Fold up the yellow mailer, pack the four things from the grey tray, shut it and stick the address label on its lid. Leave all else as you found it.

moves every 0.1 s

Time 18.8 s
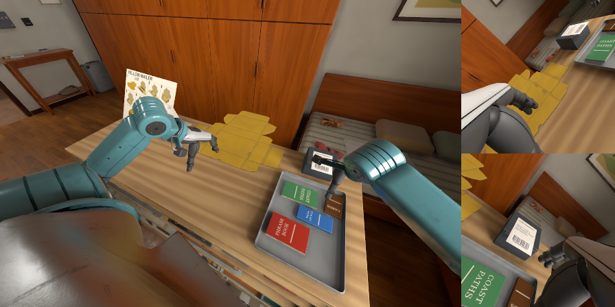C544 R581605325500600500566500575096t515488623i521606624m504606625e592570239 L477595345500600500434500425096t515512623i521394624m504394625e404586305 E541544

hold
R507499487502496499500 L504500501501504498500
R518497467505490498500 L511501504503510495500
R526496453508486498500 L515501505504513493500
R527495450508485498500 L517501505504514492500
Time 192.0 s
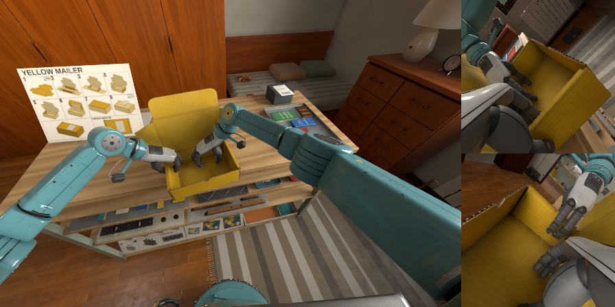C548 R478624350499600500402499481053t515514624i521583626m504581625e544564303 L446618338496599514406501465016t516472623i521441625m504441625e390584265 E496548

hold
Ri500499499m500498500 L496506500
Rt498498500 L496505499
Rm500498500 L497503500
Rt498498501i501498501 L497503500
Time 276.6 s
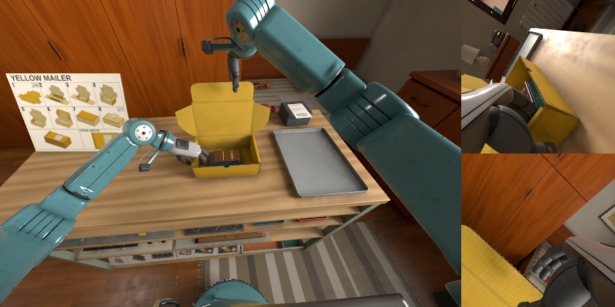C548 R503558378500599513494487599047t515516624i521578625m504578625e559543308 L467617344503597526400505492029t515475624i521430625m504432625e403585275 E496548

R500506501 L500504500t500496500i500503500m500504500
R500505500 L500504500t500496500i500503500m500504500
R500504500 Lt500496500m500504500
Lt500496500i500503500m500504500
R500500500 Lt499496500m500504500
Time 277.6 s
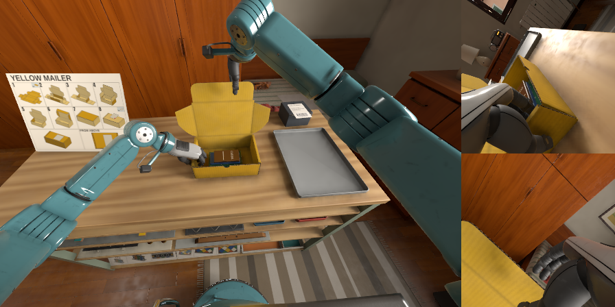C548 R503560378500599514494486599047t515516624i521578625m504578625e560544308 L467618344503597526400505492010t515466625i521439625m504443626e404585275 E496548

Li500503501m500499500
Li500504500
Li500506500
Li500506500
Rt500505500i500495500m500495500 Li500506500
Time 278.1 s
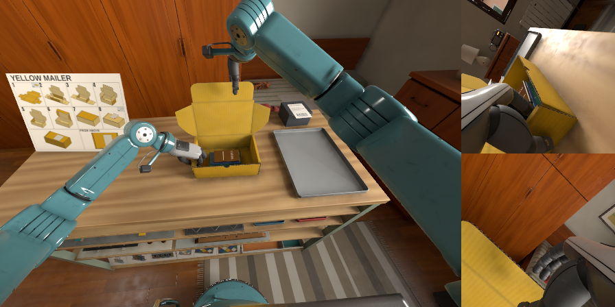C548 R503560378500599514494486599047t515516624i521578625m504577625e560544308 L467618344503597526400505492009t515467624i521444626m504442626e404585275 E496548

Lt501493498i500505498m501503499
Ri500495500m500495500 Lt502480493i499512494m501507497
Rt500504500i500496500m500495500 Lt504470487i498519490m501510495
Ri500496500m500495500 Lt504469485i498521489m500510495
R500499499t499503500i500496500m500495500 Li497521489m500510495
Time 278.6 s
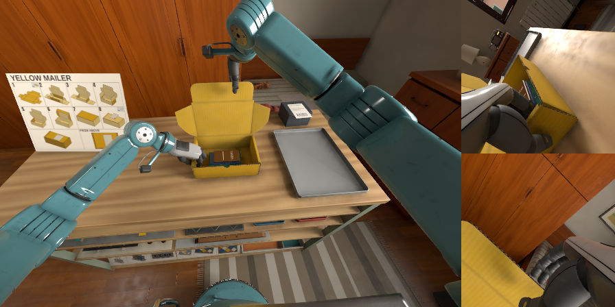C548 R503560378500599514494486599032t516522624i521570625m504569625e560544308 L467618344503597526400505492004t516464624i523446625m504445624e404585275 E496548

Rt499503500i500496500m500495500
Rt500504500i500496500m500495500
Rt500504500i500496500m500495500
Rt500504500i500496500m500495500
Rt500504500i500496500m500495500
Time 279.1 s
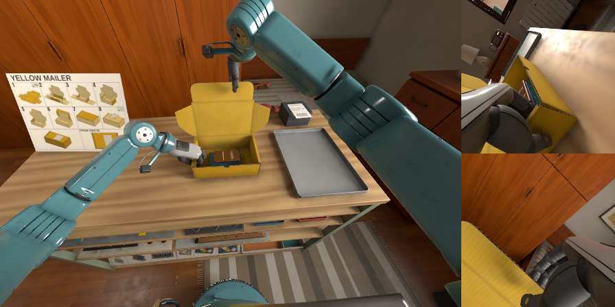C548 R503560378500599514494486599020t515528624i521564625m504561625e560544308 L467618344503597526400505492003t515464623i522446625m504445624e404585275 E496548

Rt500504500i500495500m500495500
Rt500504500i500495500m500495500
Rt500504500i500495500m500495500
Rt500504500i500495500m500495500
Rt500504500i500495500m500495500
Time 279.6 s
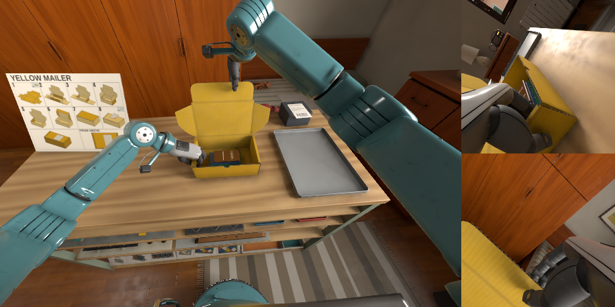C548 R503560378500599514494486599006t515534624i521556626m504553625e560544308 L467618344503597526400505492003t515464623i522446625m504445624e404585275 E496548

Rt500504500i500495500
Rt500505500i500495500
Rt500501500i500499500
Rt501512495i499493496m500495497
Rt502524489i499485492m500491494
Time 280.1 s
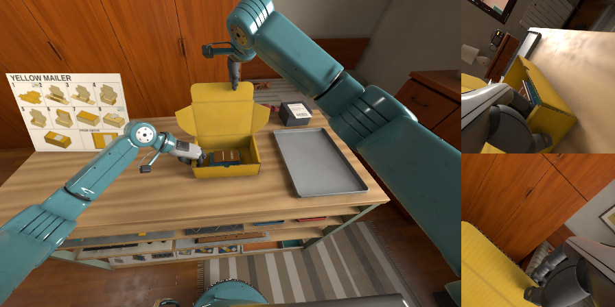C548 R503560378500599513494487599000t515537624i521551625m504551625e560544308 L467618344503597526400505492003t515464623i522446625m504445624e404585274 E496548

Rt504531485i499481490m501488493
hold
hold
hold
Rm497488494
R500500498504500500500
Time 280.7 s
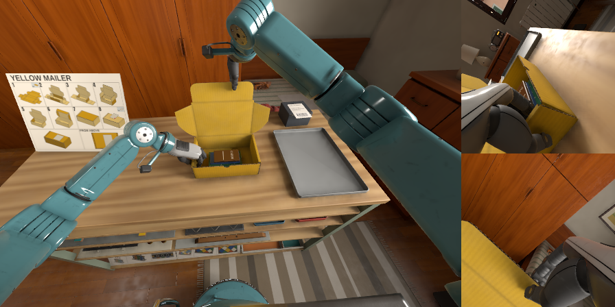C548 R503560378500599513494487599000t516538623i520550624m508551625e560544308 L467618344503597526400505492003t515463623i522446625m504445624e404585275 E496548

R501500495511500501500e516509499
R501501492516500501500e523514497
R502502490518500502500
R501502490519500502500
R501504490519500501500
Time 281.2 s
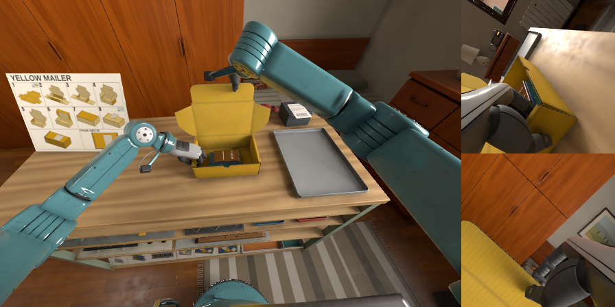C548 R503560375498591540494460591000t515539623i520551625m506551626e570552306 L467618344503597526400505492003t515463623i522446625m504444625e404586275 E496548

R501505491519500501500m499487492
R502505491518500501500 Lt503470486m501511494
R502507491518501502500
R501508492519501502500e511518492
R502510492519500501500t505527487i500479489e510517492
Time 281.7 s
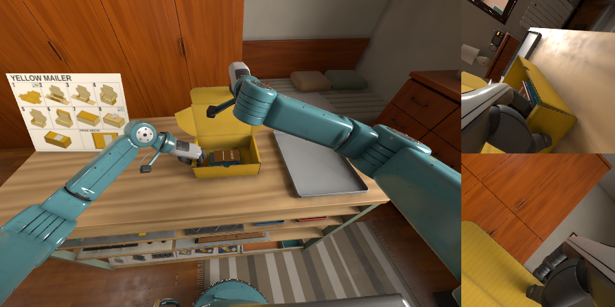C548 R503560371495572569496430572000t514540623i519552625m502552626e576561303 L467618345503597526400505492003t515463623i522446625m504444624e404586275 E496548

R502512492519500501500e508519491
R502514492519501501500e506521491
R502516492519501501500
R502518493518501501500
R502520494518501501500
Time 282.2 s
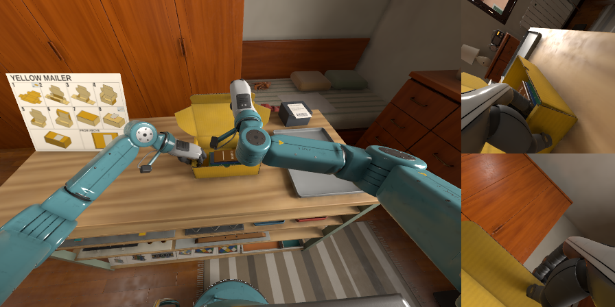C548 R504563366494543590497410543000t514541622i520553625m502552626e579571298 L467618344503597526400505492003t515463623i522446625m504445624e404586275 E496548

R502523494519501501500t505525488m503485491
R502526494519500501500e497518491
R501523496514500500500e496512494
R501514499
R501507501501501500500
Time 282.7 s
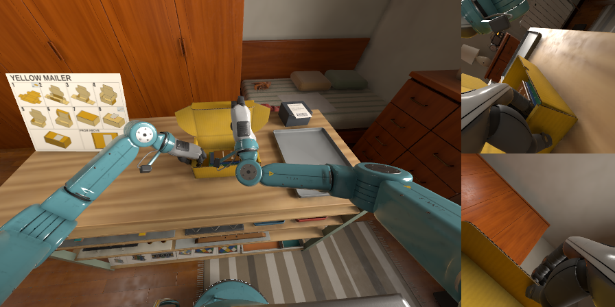C548 R504571363493517598498401517000t515540623i520551625m504552625e578578294 L467618344503597526400505492003t515463623i522446625m504445624e404585275 E496548

Ri499481490
hold
hold
R499510500t502514495i499490496m501492496
R499517499t499500500i499500500m500500501
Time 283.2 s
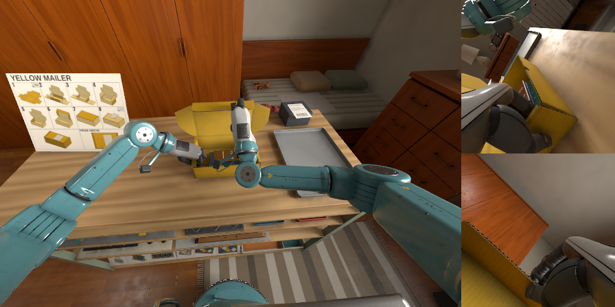C548 R504573362494516598499401516000t515539624i521552625m504552625e578579294 L467618344503597526400505492003t515464624i522446625m504445624e403585275 E496548

R499521499497500499500t500499500i499501500m500501500
R499521501495500499500i500502500m500502500
R499521504491500499500t500499499i500501499m500501499
R499521507488501499500t500498499i500501499m500500498
R499519510486501499500t500499499i500500499m500498498e498498502
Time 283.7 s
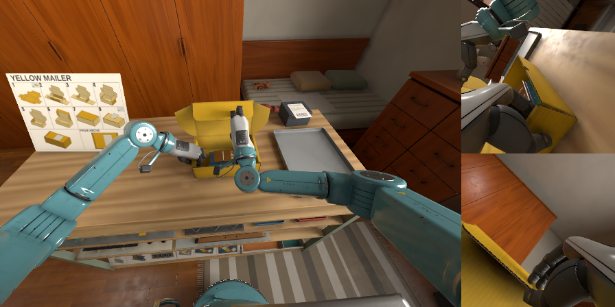C548 R503582363494529596498404529010t515534624i521557625m503561627e577582292 L467618344503597526400505492003t515463623i522446625m504445624e403585275 E496548

R499516512485500499500m501495497
R499511514486500499500t500501500m501494497
R500508515486500499500t500502500
R500507516490500499500m500495498
R500506516494500499500m500498499
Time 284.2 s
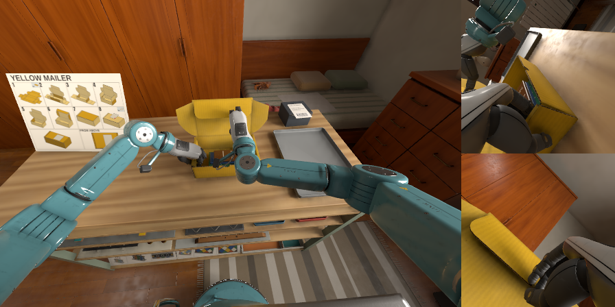C548 R503588370494549587496413548005t515536623i521557625m504554624e577579294 L467618344503597526400505492003t515463623i522446625m504445624e404585275 E496548

R499505517m500501501
R499504516
R499503512m500502501
R500503506
R501504492i499501501e502500499
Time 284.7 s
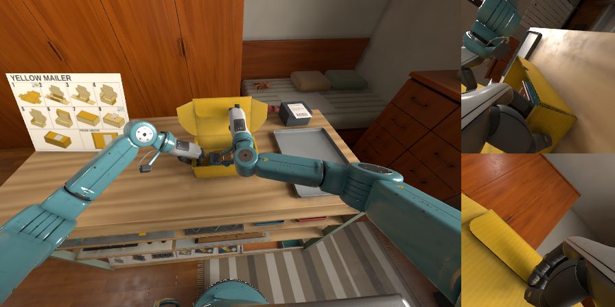C548 R503589375494550587496413550005t515536623i521556624m504556625e574579295 L467618345503597526400505492003t515463623i522446625m504445624e404585275 E496548

R502506477e508504495
R507506462e515509490
R513504454e521510486
R520499452i501500500m499501501e527507485
R523494456i501501500m500502501e527503485
